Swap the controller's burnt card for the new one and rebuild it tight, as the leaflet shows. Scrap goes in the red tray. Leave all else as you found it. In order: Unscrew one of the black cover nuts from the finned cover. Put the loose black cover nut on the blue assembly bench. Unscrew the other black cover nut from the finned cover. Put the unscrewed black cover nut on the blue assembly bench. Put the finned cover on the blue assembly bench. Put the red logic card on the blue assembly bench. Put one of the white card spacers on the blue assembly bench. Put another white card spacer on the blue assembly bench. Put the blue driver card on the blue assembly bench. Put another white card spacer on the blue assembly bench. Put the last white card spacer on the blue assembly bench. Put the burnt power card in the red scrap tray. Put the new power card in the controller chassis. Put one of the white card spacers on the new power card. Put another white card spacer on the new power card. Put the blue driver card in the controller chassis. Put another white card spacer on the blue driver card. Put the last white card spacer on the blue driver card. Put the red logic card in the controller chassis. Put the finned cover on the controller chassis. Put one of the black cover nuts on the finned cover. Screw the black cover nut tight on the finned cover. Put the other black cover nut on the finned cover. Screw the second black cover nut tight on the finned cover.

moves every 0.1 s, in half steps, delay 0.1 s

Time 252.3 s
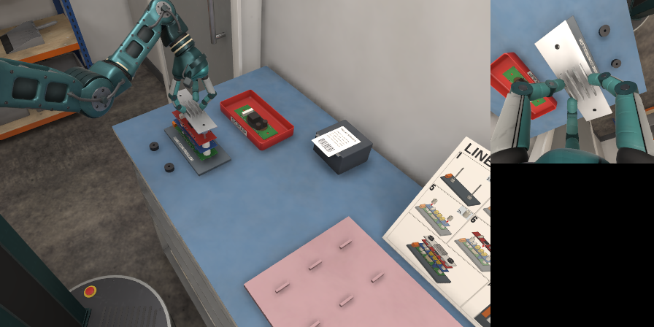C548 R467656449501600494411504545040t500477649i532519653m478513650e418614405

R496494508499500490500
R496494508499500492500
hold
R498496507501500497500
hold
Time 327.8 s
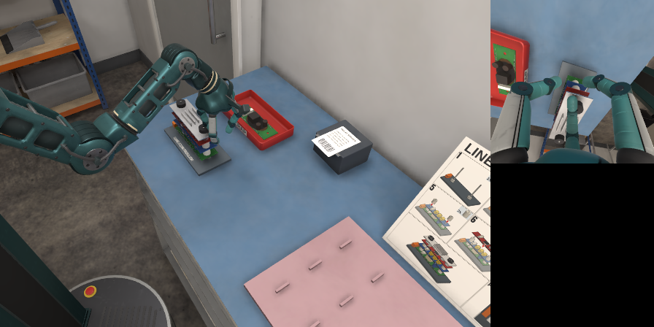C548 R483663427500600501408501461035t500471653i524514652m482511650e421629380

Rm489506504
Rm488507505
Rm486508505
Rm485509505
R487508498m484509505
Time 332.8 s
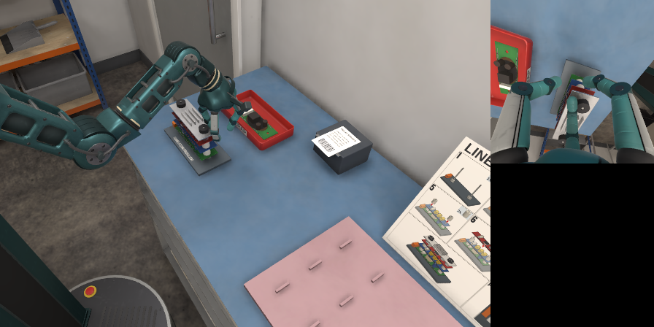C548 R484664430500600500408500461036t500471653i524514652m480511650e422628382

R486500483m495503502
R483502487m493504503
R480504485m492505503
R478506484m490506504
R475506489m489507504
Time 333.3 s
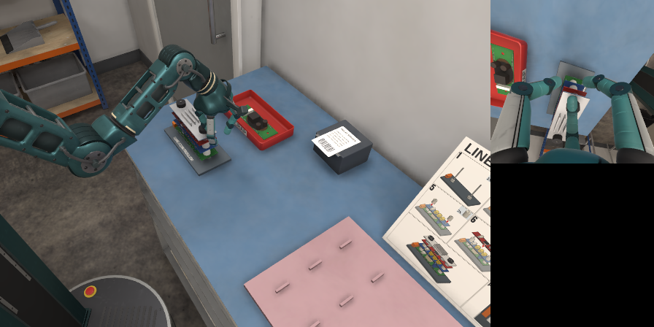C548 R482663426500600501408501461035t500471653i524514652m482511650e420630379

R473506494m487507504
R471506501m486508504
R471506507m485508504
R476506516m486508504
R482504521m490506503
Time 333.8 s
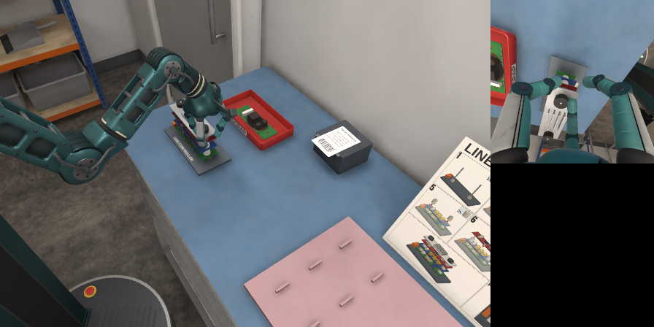C548 R475663425500600500408500461043t500472653i524514652m471517653e416632377

R492502520m502499500
R505500515m505497499
R515500514m506496498
R519500513m505497498
R521500512m505497499
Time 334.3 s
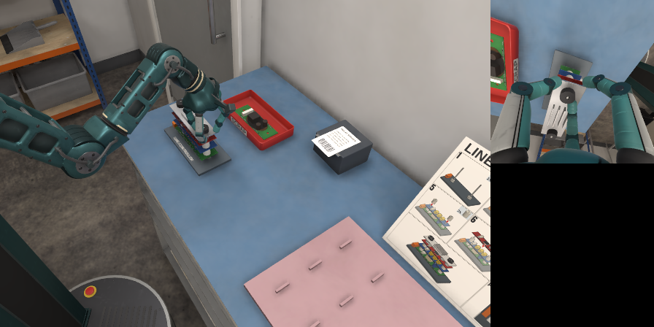C548 R475664430500600500408500461044t500471653i524514652m470517654e416631379

R521500514
R523500512m508495498
R523500507m509495497
R525500500m510494497
R526500496m510494497
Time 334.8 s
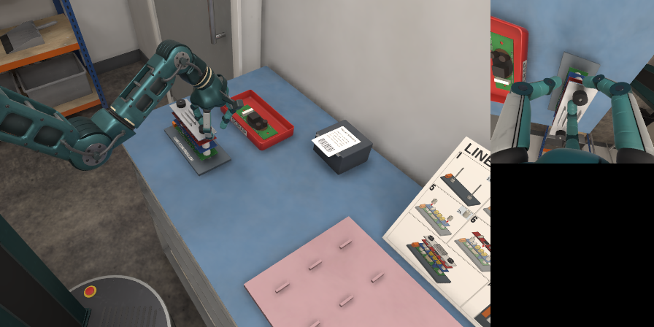C548 R480664433500600500408500461044t500471653i524514652m471517653e419629382

R523498488m510494497
R519498481
R508498479m502499500
R498500480m496502502
R488500483m495503502
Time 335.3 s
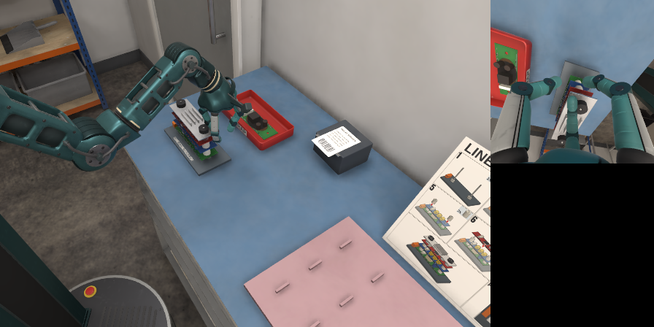C548 R484663429500600500408500461036t500471653i524514652m481511651e422628381

R483502487m494504502
R484504490m493504502
Rm491505502
Rm490506503
Rm488507503
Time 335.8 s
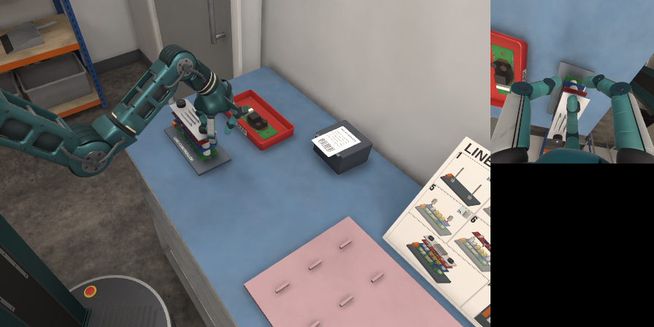C548 R482663427500600501408500461036t500471653i524514652m481511650e420630379

Rm487507504
R489506499m486508504
R484506495m485509504
R476506491m484509505
R472506492m483510505
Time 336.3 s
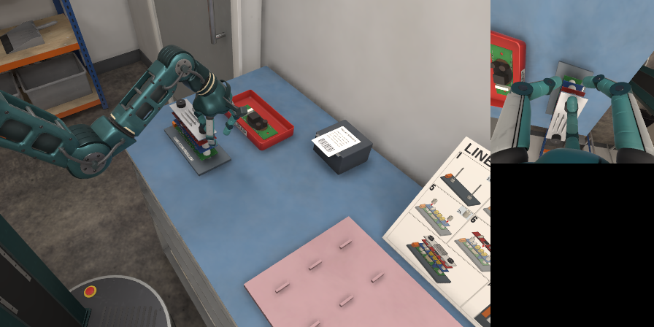C548 R481663425500600501408500462036t500471653i524514652m480511650e419630378

R470508499m482510505
R471508507m482510504
R473506515
R480502521
R488502521m506497499
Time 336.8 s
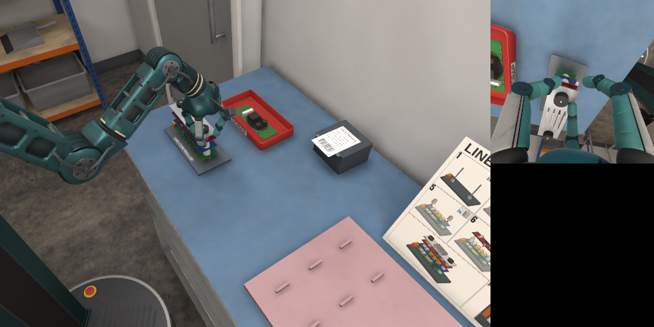C548 R474663426500600500408500461049t500471653i524514652m463521655e415633377

R501502516m509495499
R513500513m511494498
R519500513m509495498
R519500513
R521500514
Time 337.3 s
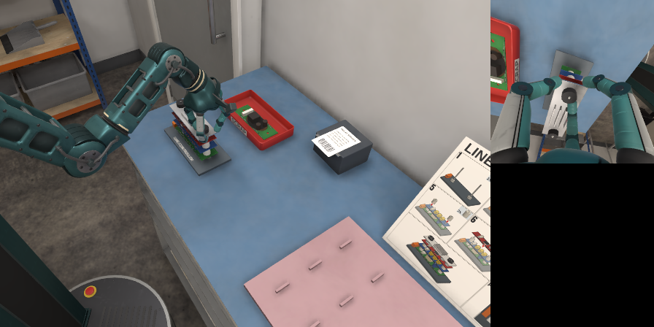C548 R475664430499600500408499461044t500471653i524514652m470517654e416631380

R523500512m508496498
R525500506m509495498
R526500502m510494497
R527500498m510494497
R524500490m510494497
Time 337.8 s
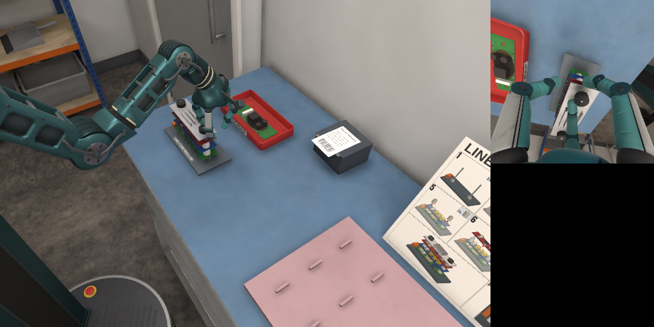C548 R481664433499600500408500461042t500471653i524514652m473516653e420628382

R522498482
R512498479
R499498479m497502501
R488500483m495503502
R485500486m494503502
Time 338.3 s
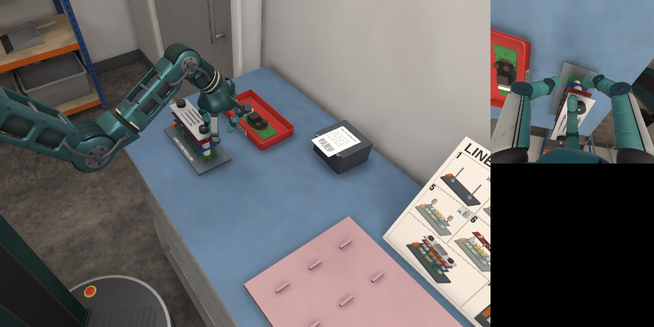C548 R484663428500600500408500461036t500471653i524514652m480511651e422628381

R481504487m494504502
R479504486m492504502
R477506487m490506503
R474506492m489506503
R472506499m488507503
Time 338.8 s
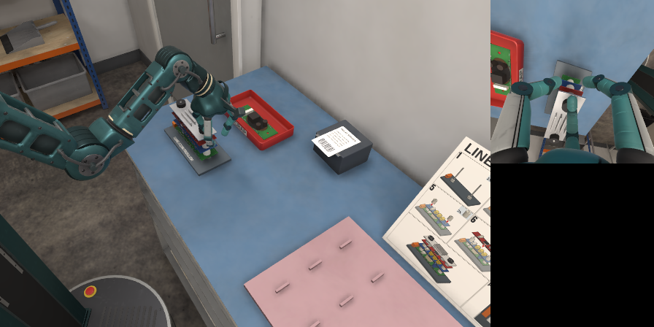C548 R480663425500600501408501461036t500471653i524514652m481511650e418631378

R472506505m487508504
R474506511m487508504
R479504520m488507503
R489502523m495503501
R502500518m504498499
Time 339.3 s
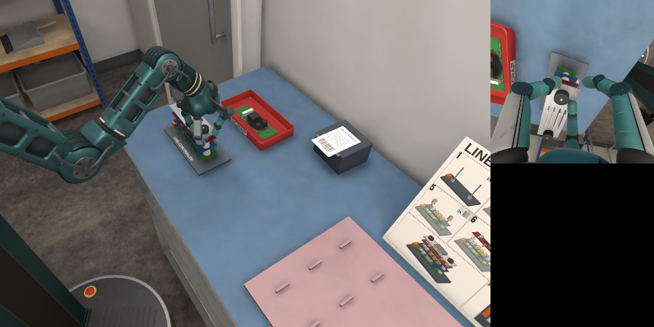C548 R474664427500600500408500461046t500472653i524514652m468518654e415633377

R511500515m506497499
R517500513m507496499
R519500513m505497499
R517500513
R520500515m507496498
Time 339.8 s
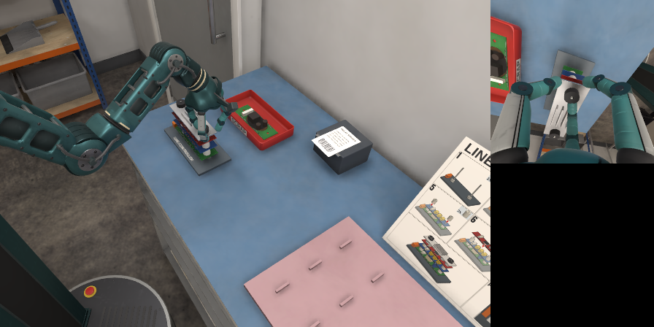C548 R476664431499600500408499461045t500471653i524514652m470518654e417630380

R521500512m508495498
R523500507m509495497
R523500501m509495497
R522500495
R523498486
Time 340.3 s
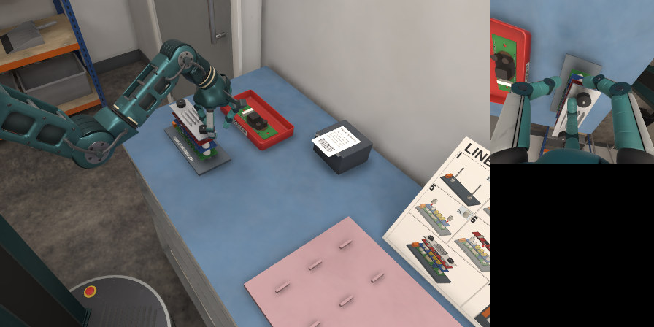C548 R482664433500600500408500461039t500471653i524514652m477513651e420628383

R517498480m499501501
R506500475m496502501
R498500473
R490500476m497502501
R483502480
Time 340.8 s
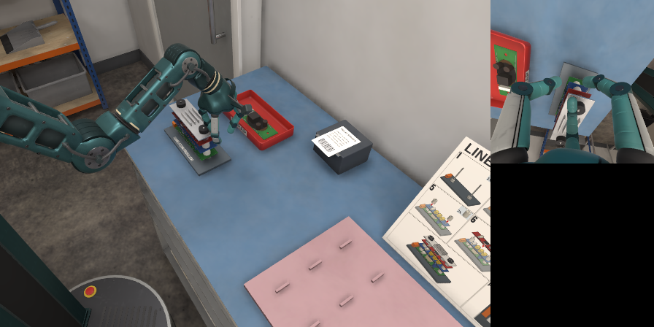C548 R484663428500600500408500461038t500471653i524514652m478513651e422628380

R479502482m496502502
R478504484m494503502
R475504489m493504502
R473504496m492504503
R472502505m493504502
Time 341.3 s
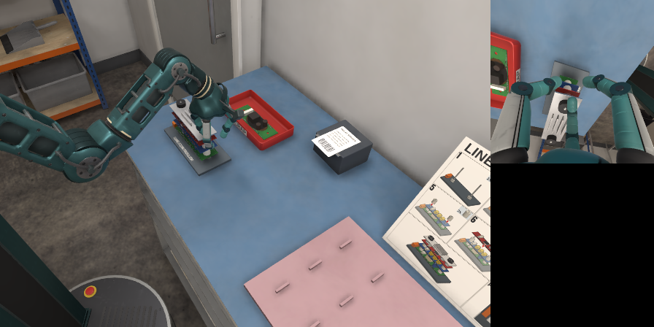C548 R479663423500600500408500461039t500471653i524514652m477513652e418632377

R473502513m493504502
R477502520m496502501
R486500521m502499500
R499500521m504498499
R511500520
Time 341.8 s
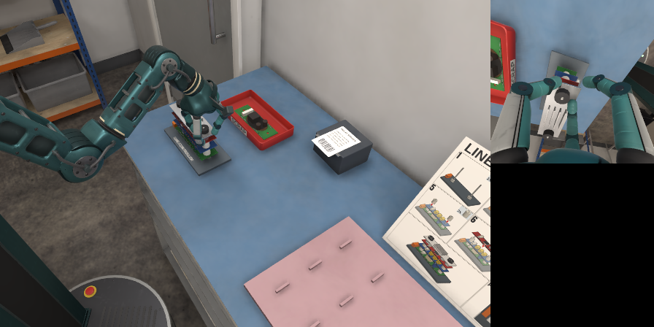C548 R474664428500600500408500461043t500471653i524514652m472516653e415633377

R516500518
R518498517
R520498517m504498499
R522500516m506497498
R523500512m507496498
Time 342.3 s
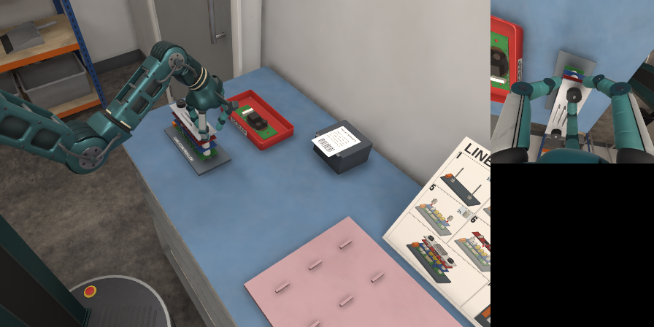C548 R477664432500600500408499461044t500471653i524514652m470517654e418630381

R523500505m508495498
R523500501
R522498495m506497498
R523498486
R517500480m499500500
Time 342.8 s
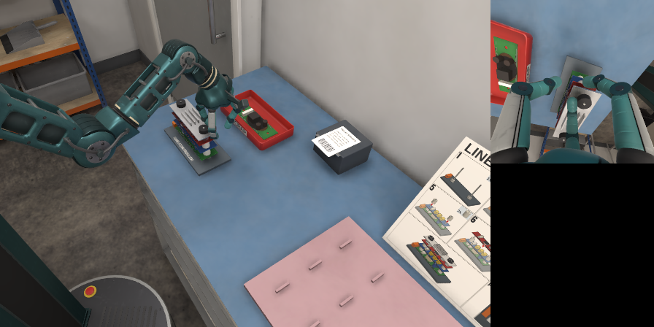C548 R483664433500600500408500461038t500471653i524514652m478513651e421627383

R506500475m497502501
R496500474
R488500477m497502501
R488502483
R491502490m496503502
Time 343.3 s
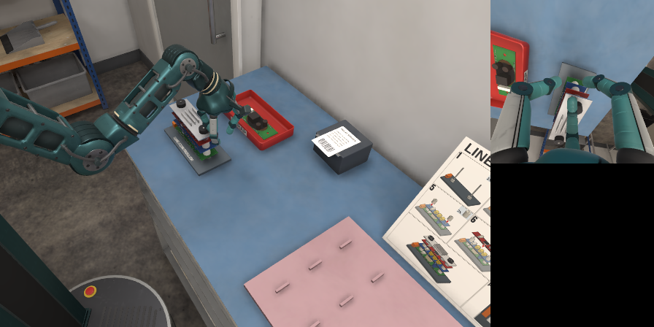C548 R483663427500600501408500461038t500471653i524514652m479512651e421629379

Rm495503502
R496504499m494504502
Rm493504502
R493504498
R487504492m492505503
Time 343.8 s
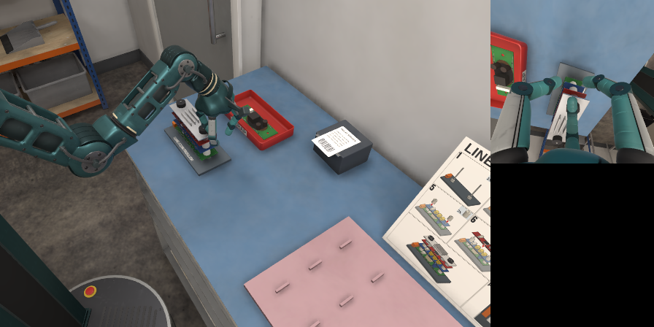C548 R483663426500600500408500461038t500471653i524514652m478512651e420630379

R479504488m491505503
R473504490
R472504497m490506503
R470506504
R473504513m492505502
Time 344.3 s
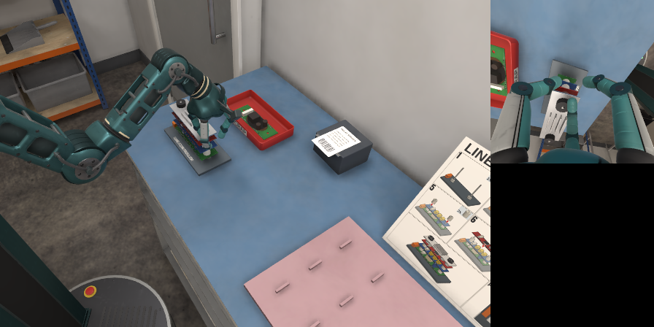C548 R478663423500600500408500461041t500471653i524514652m475515653e417632376

R478502522m496502501
R487500523m503499499
R499500521m504498499
R508500518m505497498
R516500516
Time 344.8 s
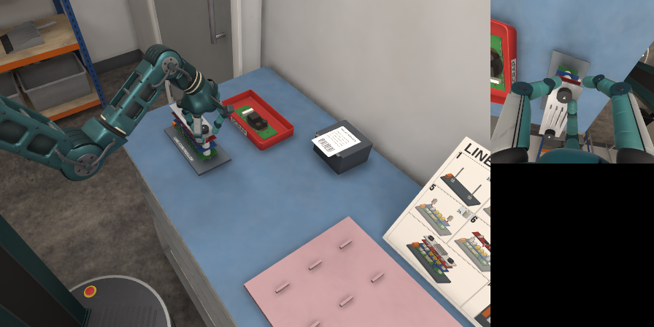C548 R474664429500600500408500461043t500471653i524514652m472516653e415632378

R514500517m503498499
R506498519m505497499
R497498518
R489500510m506497498
R484500503m502499499
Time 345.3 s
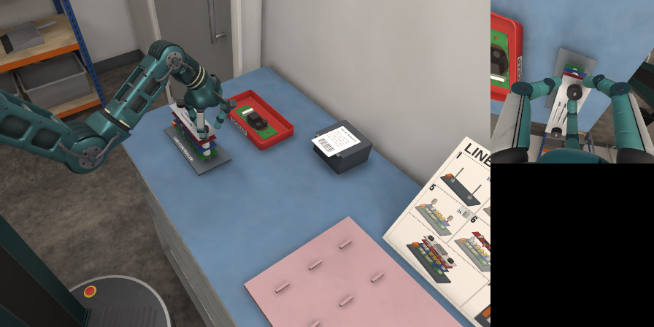C548 R475664433500600500408500461040t500471653i524514652m475514653e417630381

R489500499m499500500
R496500499
hold
hold
hold
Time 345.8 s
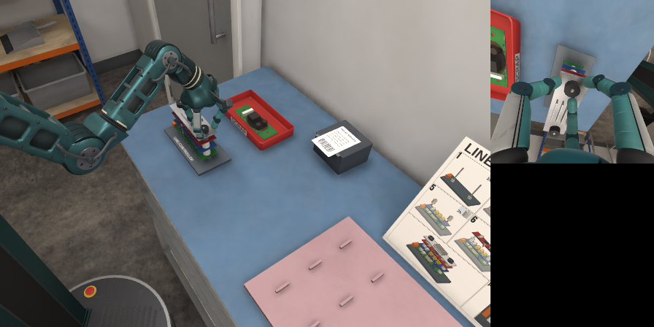C548 R473664433500600500408500461040t500471653i524514652m475514652e416631381

hold
hold
R503498491
R508500485
R515500487
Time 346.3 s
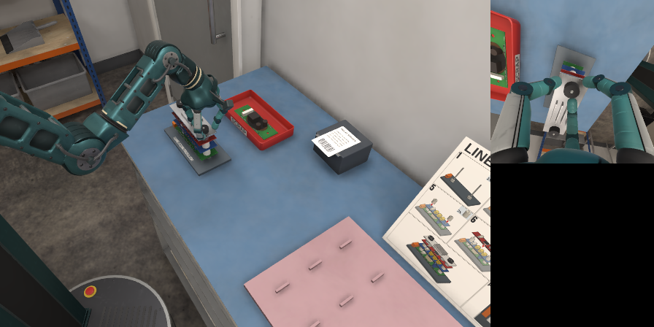C548 R474664432500600500408500461040t500471653i524514652m475514652e416631381

R519500494
R520500504
R520500510m505497499
R523502512
R522502510m508496498
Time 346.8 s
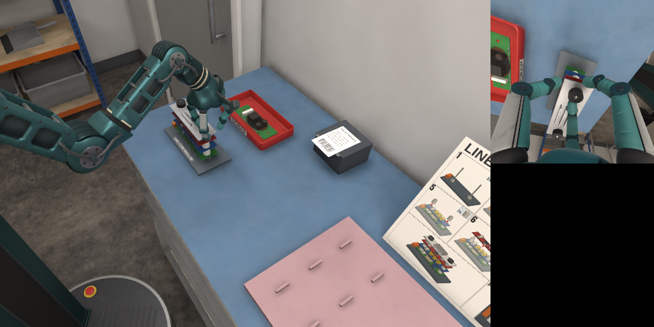C548 R478664432500600500408500461044t500471653i524514652m470517654e418630381

R523500505m508495498
R522500497m508496498
R522498491
R520498483
R509500476m498501501
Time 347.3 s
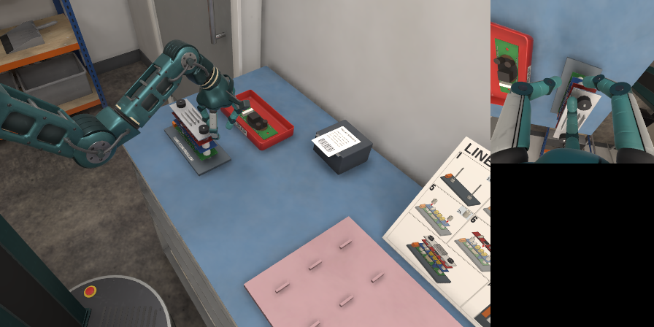C548 R484664432500600500408500461038t500471653i524514652m479512652e422627383

R499500473m496502501
R492500475
R487502479
R481502481m496502501
R480502483m495503502
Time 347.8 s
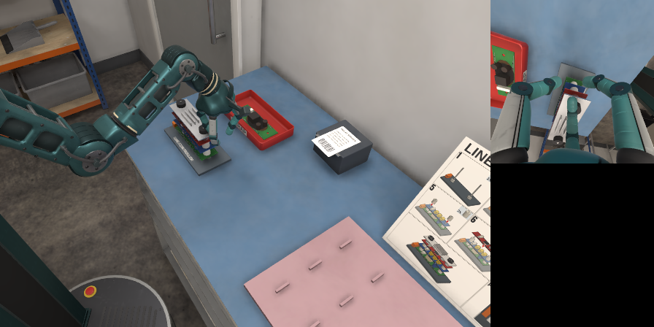C548 R483663426500600501408500461038t500471653i524514652m479512651e420629379

R477504489m494504502
R475502495m493504502
R471504501m493504502
R471504507m492504502
R477500518
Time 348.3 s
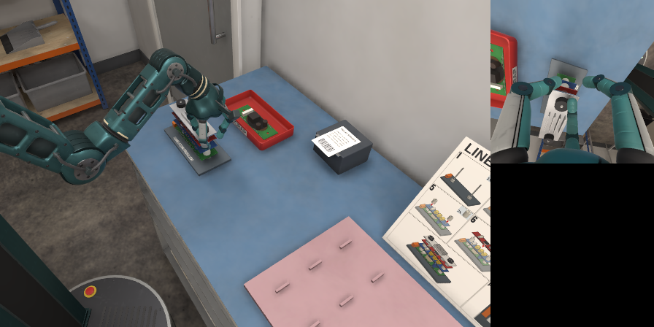C548 R477664424500600500408500461041t500471653i524514652m475515653e416632376

R482500523m498501500
R495500523m502499499
R504500520m504498499
R512500517
R518500515m503498500
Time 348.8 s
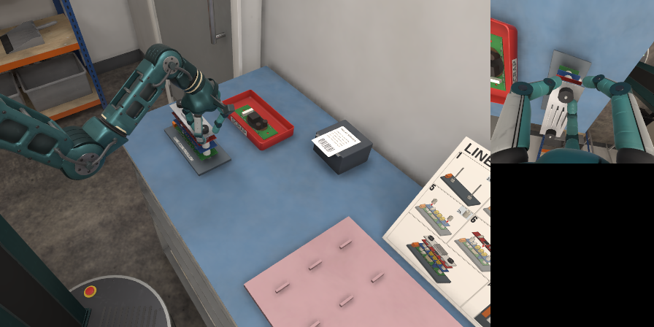C548 R474664429500600500408500461042t500471653i524514652m472516653e415632379

R520498515
R521498514m506497499
R523500513m508495498
R524502509m508495497
R522500503m508495497
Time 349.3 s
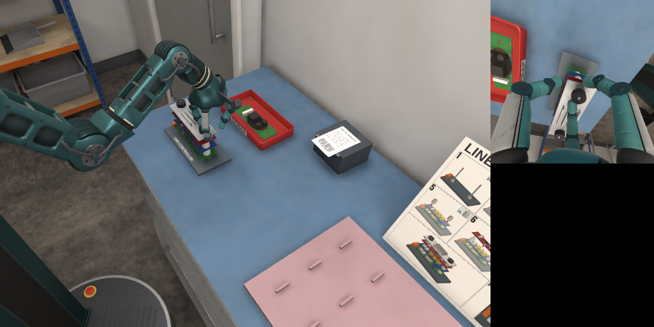C548 R479664433500600500408500461043t500471653i524514652m472516654e419629382

R522500497m507496498
R522498489
R520498483m501499500
R511500477m497502501
R501500472m496502501
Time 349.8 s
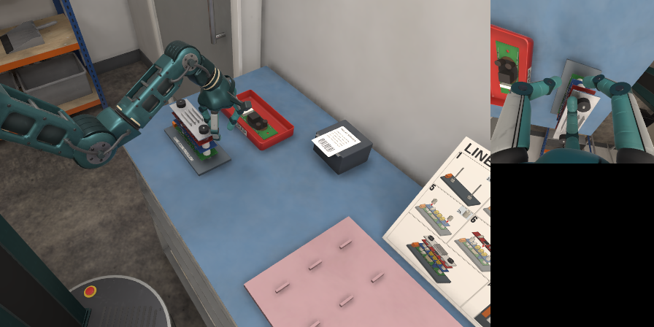C548 R484664431500600500408500461037t500471653i524514652m479512651e422627382

R491500473
R484500478
R481502481m497502501
R480504483m495503502
R477504489
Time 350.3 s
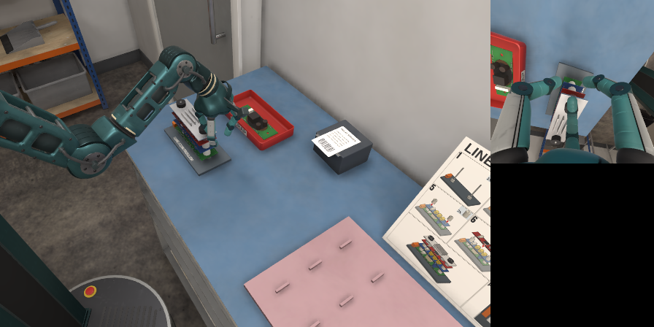C548 R482663425500600500408500461037t500471653i524514652m479512651e420630378

R475502495m493504502
R473502502m493504502
R471502509m493504502
R476500516m495503501
R482502521
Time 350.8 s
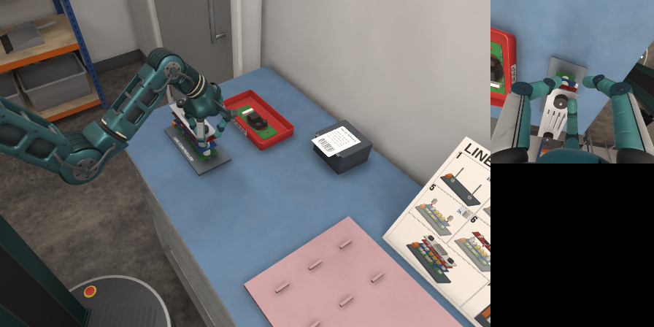C548 R475663425500600500408500461042t500471653i524514652m473516653e416633376

R495502523m501499500
R505500522m503498499
R513498519m504498499
R516498516
R509500516m504498499
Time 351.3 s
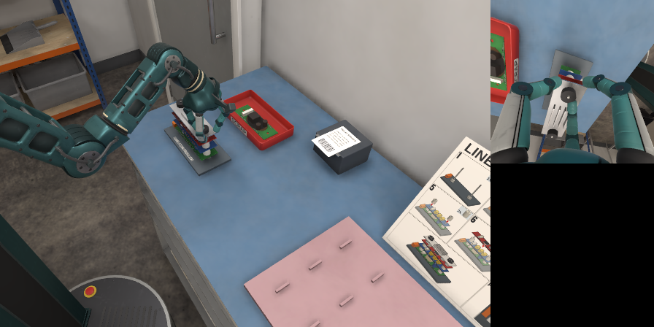C548 R475664430500600500408500461043t500471653i524514652m471517653e416631379

R502500518m506497499
R492500513m507496498
R483500506
R485500501m501500500
Rm498501501
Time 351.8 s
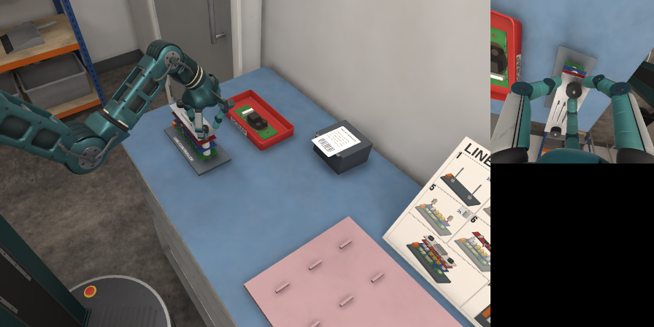C548 R474664433500600500408500461039t500471653i524514652m477513652e416630381

hold
hold
hold
R503500491
R507500483
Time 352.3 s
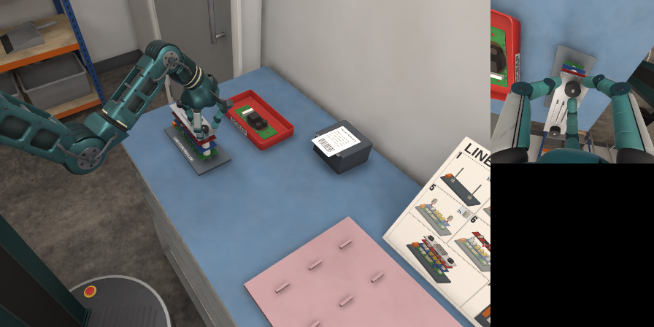C548 R473664433500600500408500461040t500471653i524514652m475514653e416631381

R516500484
R523500493
R522500503m502499499
R522500510
R525500511m508496498
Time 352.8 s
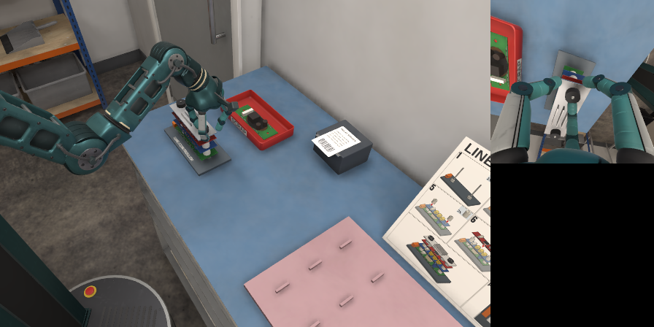C548 R477664431499600500408499461045t500471653i524514652m469518654e417630381

R528500508m510494497
R525500500m510494497
R523500493m510494497
R518498486
R515498482
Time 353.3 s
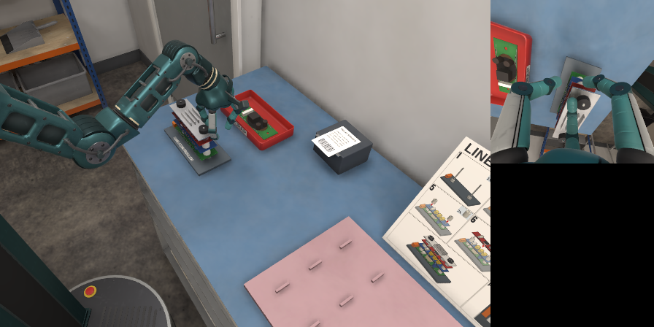C548 R483664432500600500408500461038t500471653i524514652m478513651e421628382

R505500482m499500500
R494502483m496502501
R486500483m495503502
R480500485
R478504484m494503502
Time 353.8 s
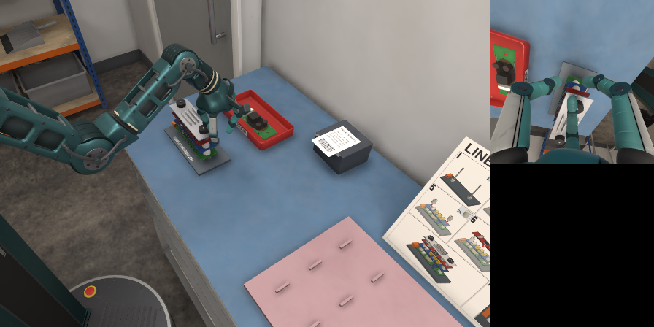C548 R483663427500600500408500461037t500471653i524514652m480512651e421629380

R477504487m492504503
R476506491m491505503
R473506496m489506504
R473506502m489507504
R473506509m488507504
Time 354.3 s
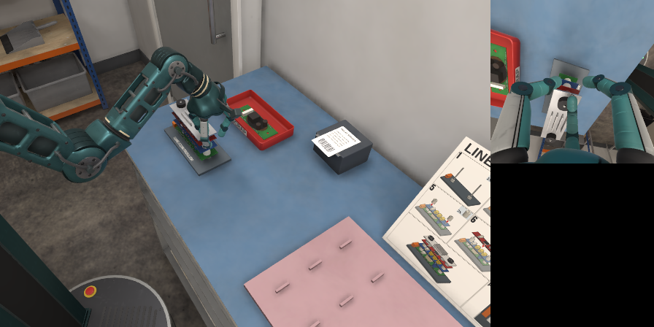C548 R478663424500600500408500461036t500471653i524514652m480511651e417632377

R477504518m487508504
R483500520
R495500518m501500499
R509500516m503498499
R517500513m505497499
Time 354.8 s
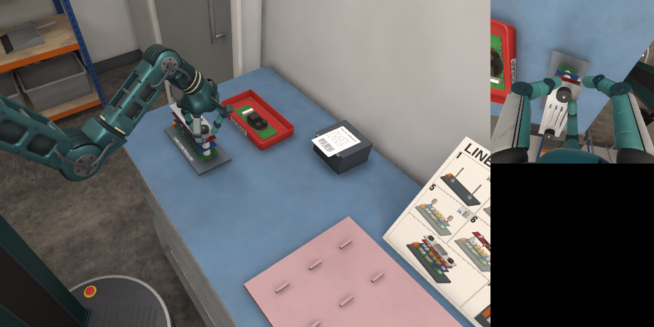C548 R474664428500600500408500461045t500471653i524514652m469518654e415632378

R519500513m504497499
R517500513m506497498
R518500515m507496498
R520500515m509495497
R522500510m509495497
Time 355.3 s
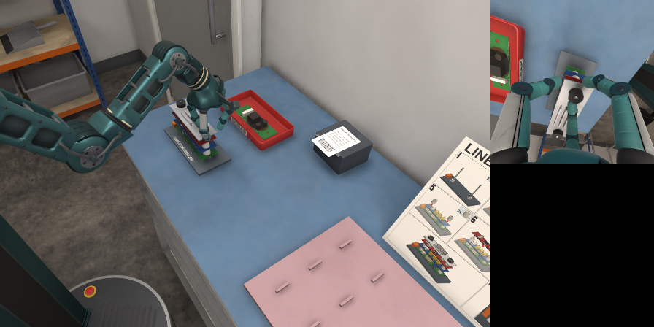C548 R478664433500600500408500461044t500471653i524514652m470517654e418630381

R524500503m508495498
R522500497m507496498
R522498489
R520498483m499501501
R511500475m496502501
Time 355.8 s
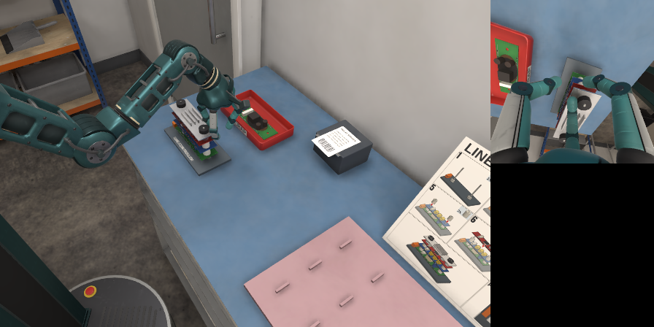C548 R484664432500600500408500461037t500471653i524514652m479512651e422627383

R499500473
R490500476
R485500480m498501501
R480504479
R480504483m495503502
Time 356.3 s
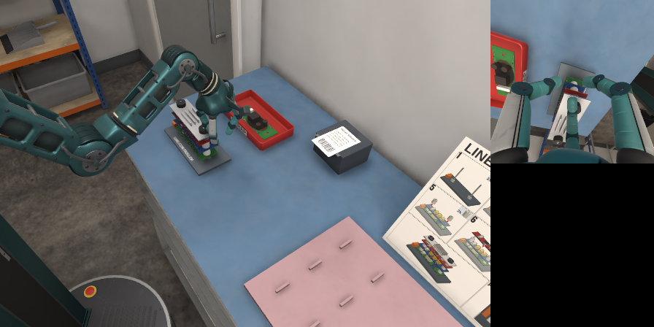C548 R483663426500600500408500461038t500471653i524514652m479512651e420629379

R477504489
R475504494m493504503
R473502501m493504502
R473502509m493504502
R477500518
